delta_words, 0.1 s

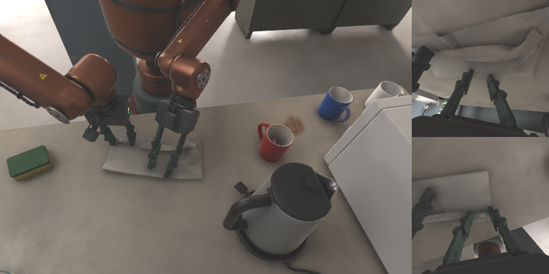R -202 616 428, -1 99 13, -100 0 -4, 45. L -78 617 345, -28 81 -52, 88 0 -47, 40. Camera 643, 6 81 59, 100 -8 0

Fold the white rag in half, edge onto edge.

R left 1 up 1 away 15 tipaway 0 L down 4 tipaway 0
